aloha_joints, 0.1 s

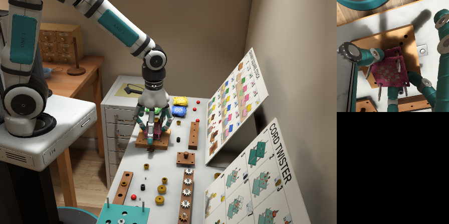R joints -33 5 128 0 47 -1, 388 213 54, 0 0 -100, 83 55 0, 51, tips 0 -35 146, 89 -29 145, 19 25 145, -21 29 147, -96 -31 142. Torso joints 539. Base. Camera 748 -686 658, -28 82 -49, 94 34 3
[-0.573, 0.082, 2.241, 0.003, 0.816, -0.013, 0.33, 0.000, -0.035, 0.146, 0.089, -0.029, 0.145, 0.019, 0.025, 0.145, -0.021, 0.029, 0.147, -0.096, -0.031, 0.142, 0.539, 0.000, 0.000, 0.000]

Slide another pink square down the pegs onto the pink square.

[-0.573, 0.091, 2.245, 0.003, 0.803, -0.013, 0.23, 0.000, -0.028, 0.144, 0.089, -0.028, 0.146, 0.019, 0.024, 0.145, -0.018, 0.021, 0.145, -0.096, -0.031, 0.142, 0.539, 0.000, 0.000, 0.000]
